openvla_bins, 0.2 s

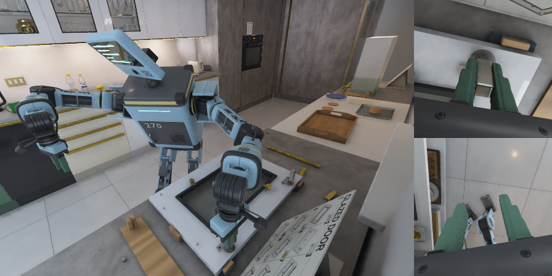R -607 125 780, 5 88 47, -90 -16 41, 40. L 69 306 553, 5 88 47, -73 36 -58, 17. Base. Camera 610, -5 -88 -47

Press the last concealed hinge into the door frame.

128 128 128 128 128 128 93 128 127 128 128 128 128 1 128 128 128
